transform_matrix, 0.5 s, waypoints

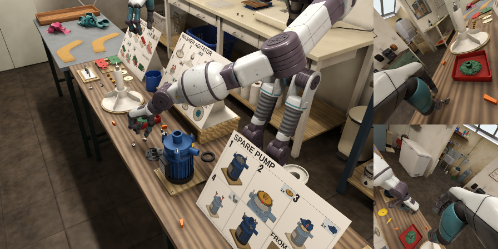R 652 -232 445, 0 0 -100, 95 32 0, 49, tips 21 23 153, 33 92 155, 9 93 154. L 786 -92 57, 5 -7 -100, -59 81 -8, 8, tips 22 -38 153, 24 -78 154, 9 -54 93. Base. Camera 1249 901 879, -47 -66 -59, -81 59 -2
right matrix: -0.323 0.946 0.002 0.652 0.946 0.323 0.003 -0.232 0.002 0.003 -1.000 0.445; gripper: 0.049; thumb: 0.021 0.023 0.153; index: 0.033 0.092 0.155; middle: 0.009 0.093 0.154
left matrix: -0.809 -0.586 0.052 0.786 -0.588 0.806 -0.067 -0.092 -0.002 -0.085 -0.996 0.057; gripper: 0.008; thumb: 0.022 -0.038 0.153; index: 0.024 -0.078 0.154; middle: 0.009 -0.054 0.093
base: 0.000 0.000 0.000

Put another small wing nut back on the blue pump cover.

right matrix: -0.323 0.946 0.002 0.652 0.946 0.323 0.003 -0.231 0.003 0.003 -1.000 0.445; index: 0.034 0.093 0.154; middle: 0.008 0.093 0.154
left matrix: -0.800 -0.598 0.054 0.787 -0.600 0.797 -0.067 -0.090 -0.003 -0.086 -0.996 0.022; index: 0.023 -0.078 0.154
